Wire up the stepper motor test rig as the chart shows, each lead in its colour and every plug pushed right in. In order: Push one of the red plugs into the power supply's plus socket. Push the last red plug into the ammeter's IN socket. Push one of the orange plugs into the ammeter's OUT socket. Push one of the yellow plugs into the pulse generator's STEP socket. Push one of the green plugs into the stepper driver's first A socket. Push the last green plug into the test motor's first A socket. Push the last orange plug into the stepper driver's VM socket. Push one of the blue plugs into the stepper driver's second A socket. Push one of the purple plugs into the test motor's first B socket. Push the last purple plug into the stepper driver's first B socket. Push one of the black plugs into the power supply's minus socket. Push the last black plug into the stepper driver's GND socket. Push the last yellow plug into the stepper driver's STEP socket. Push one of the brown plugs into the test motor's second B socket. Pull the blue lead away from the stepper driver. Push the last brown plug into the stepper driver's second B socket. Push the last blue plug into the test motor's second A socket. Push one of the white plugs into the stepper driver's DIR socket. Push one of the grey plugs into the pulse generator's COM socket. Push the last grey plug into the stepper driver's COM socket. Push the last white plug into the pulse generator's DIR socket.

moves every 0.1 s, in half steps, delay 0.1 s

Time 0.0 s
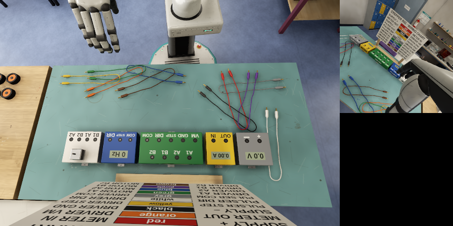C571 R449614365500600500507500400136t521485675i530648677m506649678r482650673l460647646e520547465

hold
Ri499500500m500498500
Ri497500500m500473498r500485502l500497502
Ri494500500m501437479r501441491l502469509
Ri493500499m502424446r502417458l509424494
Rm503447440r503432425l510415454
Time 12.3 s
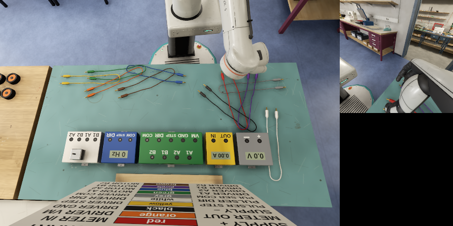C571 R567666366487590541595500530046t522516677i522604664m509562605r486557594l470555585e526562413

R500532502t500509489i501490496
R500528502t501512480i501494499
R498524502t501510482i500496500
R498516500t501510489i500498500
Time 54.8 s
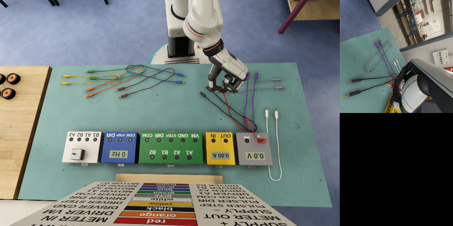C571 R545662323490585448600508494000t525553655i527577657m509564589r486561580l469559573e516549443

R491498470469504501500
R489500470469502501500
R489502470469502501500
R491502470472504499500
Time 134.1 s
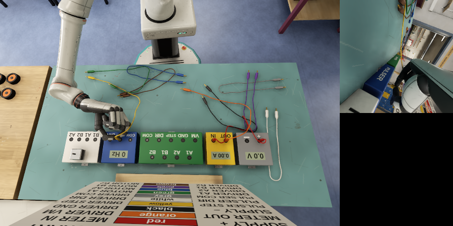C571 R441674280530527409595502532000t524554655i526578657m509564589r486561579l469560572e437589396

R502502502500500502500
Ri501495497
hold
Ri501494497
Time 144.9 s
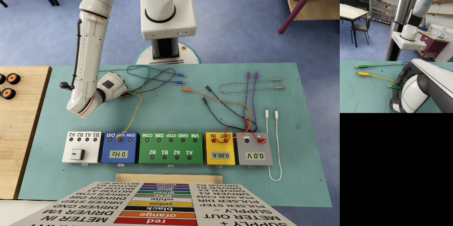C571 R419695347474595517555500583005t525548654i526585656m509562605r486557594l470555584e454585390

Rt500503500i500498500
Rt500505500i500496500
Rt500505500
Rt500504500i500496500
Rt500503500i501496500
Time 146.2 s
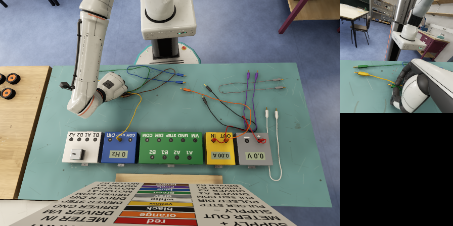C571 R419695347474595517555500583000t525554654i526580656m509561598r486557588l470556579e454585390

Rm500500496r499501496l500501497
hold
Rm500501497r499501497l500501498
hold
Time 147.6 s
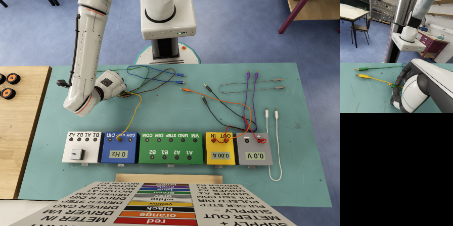C571 R419690347474595517555500583000t525554654i526580656m509564591r486559582l469559574e454583392

hold
hold
R505486497498500502500t501504498
R511472494496498501500t501508497i501493497m500499501
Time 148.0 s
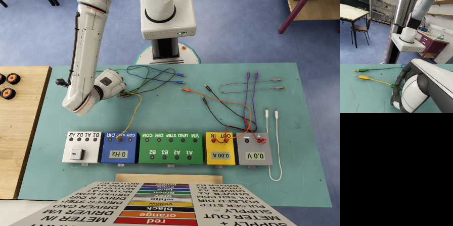C571 R419689347474595517555500583000t525554654i526580656m509564591r486559582l469559574e455582392

R520456489490498500500t501510495i502490495m500500499r500501499l501500499
R525448486484498497500
R529442483479498492500t501510495m500501498r500501498l500500499
R532442481475500490500i502490495
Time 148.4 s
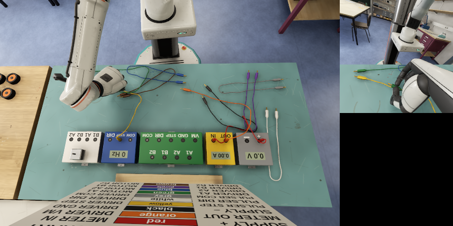C571 R423679343475596507554508584000t525555654i526579656m509564591r486560581l469559574e458574398

R538442478474500487500l500501499
R542446479474500485500m500500499r499501499
R540450478474500485500t500509496
R540452478474502485500t501510495
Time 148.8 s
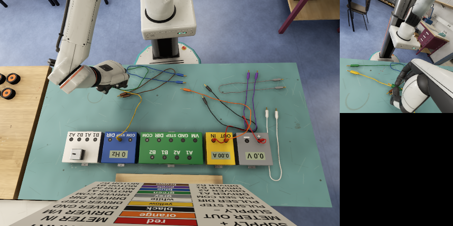C571 R432668337483598488555519581000t525555654i526579656m510564589r486561580l469560572e462565408

R540456478474502485500
R540460478474502484500
R538462478474504484500
R538464478474504484500
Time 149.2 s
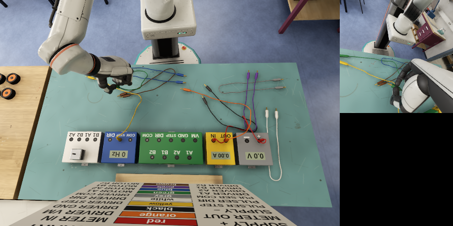C571 R442659330493595470559528576000t525555654i526579656m510564589r485561580l469560572e465559416

R540466480474504484500
R542468481474504484500
R542468481476506484500
R542468479476506484500
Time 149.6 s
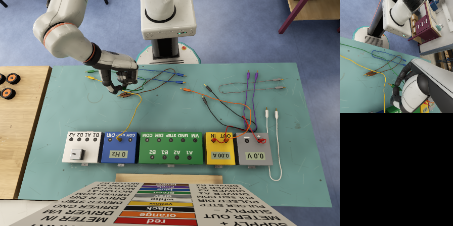C571 R451651324502588452565535567000t525555654i526579656m510564589r485561580l469560572e467555424

R542468477475506482500
R544468477475508482500
R544468477477510482500
R547470475479510482500
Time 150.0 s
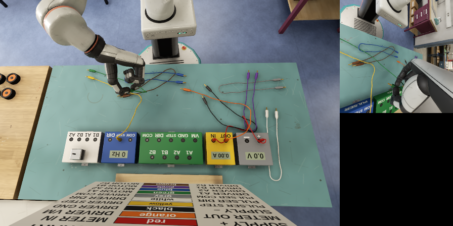C571 R462644317509578437574537557000t525555654i526579656m510564589r485561580l469560572e470552431

R547474475479510482500
R547474475479510482500
R549478474479510482500
R554480471479510480500
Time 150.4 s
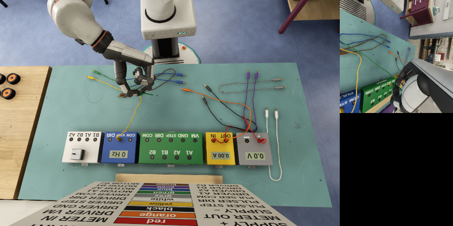C571 R472637310512566426582535545000t525555654i526579656m510564589r485561580l469560572e472551435

R554480471481510483500
R554478471483510483500
R556478471485512483500
R554480469485512483500
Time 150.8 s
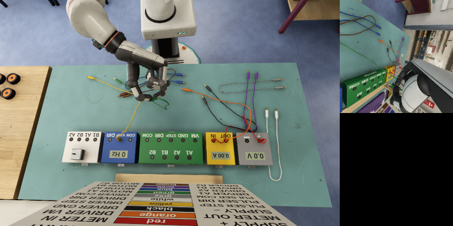C571 R485632303513554417590529533000t525555654i526579656m510564589r485561580l469560572e474550438

R556478467485510483500
R559476465487510484500
R559476463489510484500
R559476461489510484500
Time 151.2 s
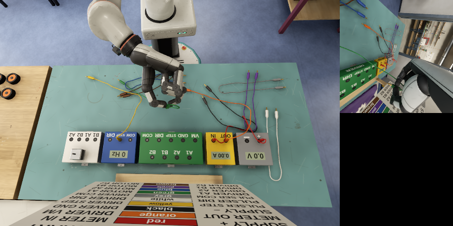C571 R497627294511545411595520522000t525555654i526579656m510564589r485561580l469560572e476550437

R564478460489510484500
R566482458490510484500
R567482454490508484500
R565482452492508487500
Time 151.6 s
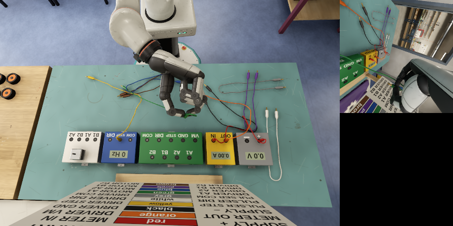C571 R511622284508538408599510513000t525555654i526579656m510564589r485561580l469560572e479551432

R561482451494506487500
R559480451494504489500
R550482458493504491500
R542486469493502493500
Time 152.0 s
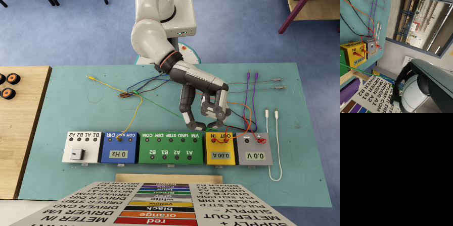C571 R524618272506535406600502508000t525555654i526579656m510564589r485561580l469560572e482554425

R528490480495500495500
R520494487497500495500
R509496493
Rt500507497i501493497
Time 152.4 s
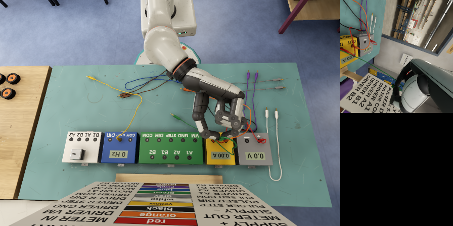C571 R530616268506533406600498506000t525555654i526579656m510564589r485561580l469560572e483555422

Rt500505498i501496498
hold
hold
hold
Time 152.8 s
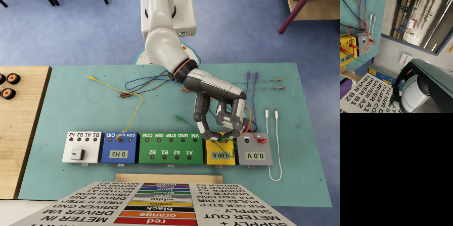C571 R530616268507532406600498507000t525555654i527579656m510564589r485561580l469560572e483555422

R498498502
hold
hold
R498498502
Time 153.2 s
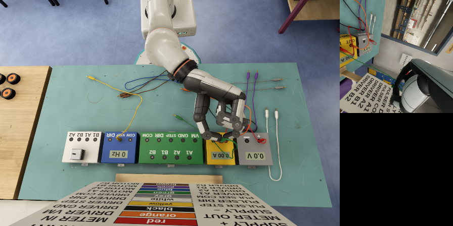C571 R530616267507532406600498507000t525555654i527579656m510564589r485561580l469560572e483555422

R496500501
R488508500
R480520501
R472532499500502500500
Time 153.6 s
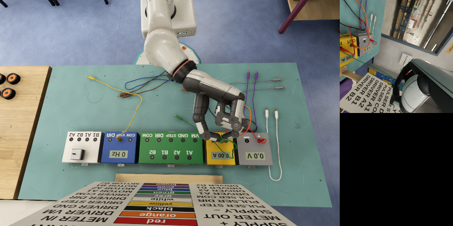C571 R529617267507532406600498507000t525555654i527579656m510564589r485561580l469560572e483556421

R468542499
R468552499
R466558498
R468562497
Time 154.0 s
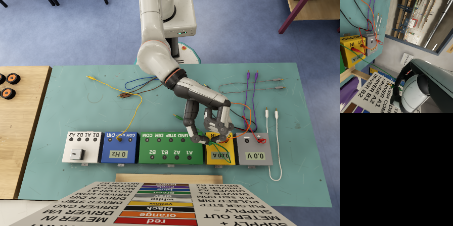C571 R522628267506532406600498506000t525555654i527579656m510564589r485561580l469560572e481558416

R472562495498500502500
R475566494496498501500
R477566494
R477568494496500499500
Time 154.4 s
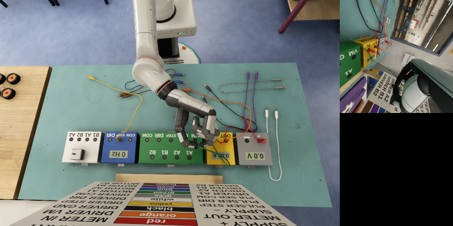C571 R516642265507530405600499507000t525555654i527579656m510564589r485561580l469560572e479562409

R481566495494502501500
R487564494
R491560492498500500500i500495498
R493552495498500500500
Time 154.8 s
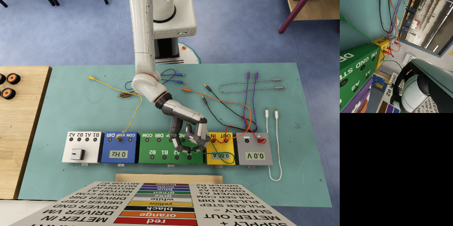C571 R513657263506528404600499506000t525555655i527579656m510564589r485561580l469560572e478569400

R496544497
R498532500
R500520500
R500508500
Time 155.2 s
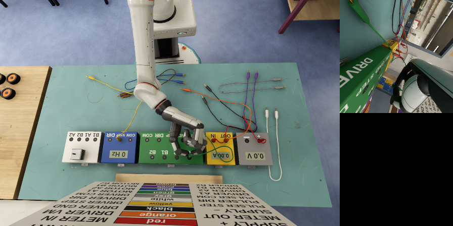C571 R512666262506527404600499506000t525555655i526579657m510564589r485561580l469560572e477573396

hold
hold
hold
R498500502
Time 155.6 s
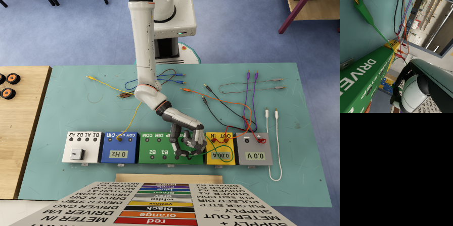C571 R512667262506527404600499506000t525555655i526579657m510564589r485561580l469560572e477573395

R498502500
R500506500
R502508500
R502508500502500502500
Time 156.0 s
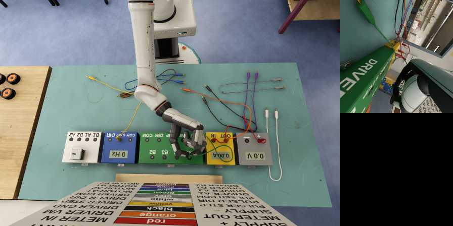C571 R512669261506527404600499506000t525555655i526579657m510564589r485561580l469560572e477574394

R500508500
R500508500
R500510502
R499510504500500502500
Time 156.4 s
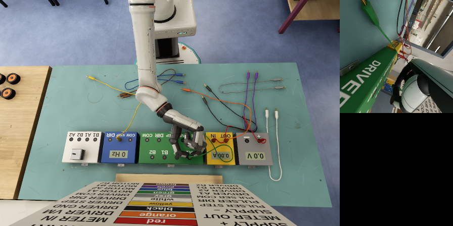C571 R512671261506528404600500506000t525555655i526579657m510564589r485561580l469560572e478575393

R499510504
R500506502
R500502502
R500502502
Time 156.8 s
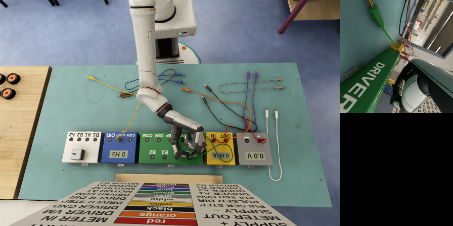C571 R512673261506528404600501506000t525555655i526579657m510564589r485561580l469560572e478576393

R500502502
R500502502
R500502502
R500504502
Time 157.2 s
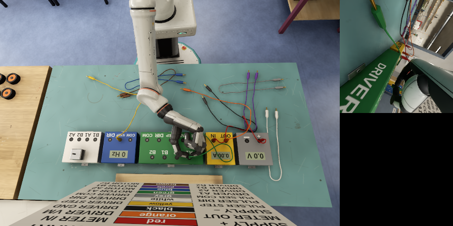C571 R512674261506528404600501506000t525555655i526579657m510564589r485561580l469560572e478577392

R498504502
R498504502
hold
R499502504t501506497i501494497
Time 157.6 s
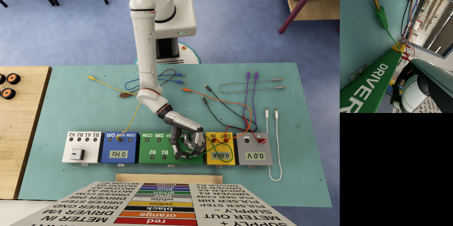C571 R512675261506528404600501506000t524555655i526579657m510564589r485561580l469560572e478577392

Rt501507496
Rt502508496i502492496
Rt502509495i502491495
Rt502512494i502488494
